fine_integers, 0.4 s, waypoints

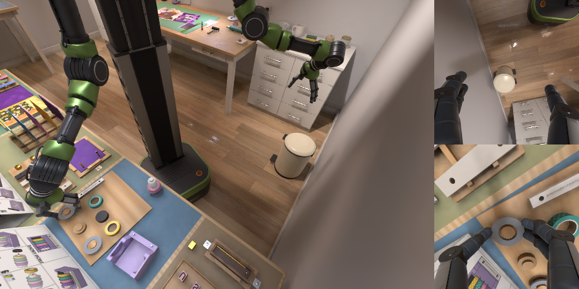R 333 -537 27, 0 0 -100, 13 99 0, 49, tips 0 -33 145, 12 33 146, -12 34 147. L 443 593 169, 0 0 -100, -100 0 0, 126, tips 0 75 145, 12 -74 147, -12 -74 147. Base. Camera 882 -278 761, -51 40 -76, 59 81 3
33345,-53659,2727,2040,31343,25,4885,0,-3251,14536,1152,3254,14650,-1152,3433,14683,44263,59332,16872,22201,-22194,-6,12610,0,7519,14542,1152,-7410,14652,-1152,-7410,14652,0,0,0

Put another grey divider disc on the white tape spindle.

33327,-53609,3296,2040,31344,27,3348,0,-2508,14388,1152,2585,14568,-1151,2535,14581,44265,59329,16872,22209,-22201,0,12610,0,7519,14542,1152,-7410,14652,-1151,-7410,14652,15,-5,0
